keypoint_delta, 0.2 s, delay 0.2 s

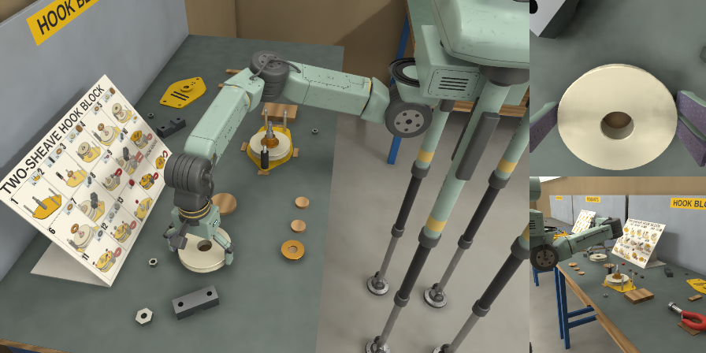R -143 746 543, 0 100 0, -93 0 36, 120. Base. Camera 1603, 0 68 73, 100 0 0

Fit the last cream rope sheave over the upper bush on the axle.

R504499509500500500500500500 B500500500
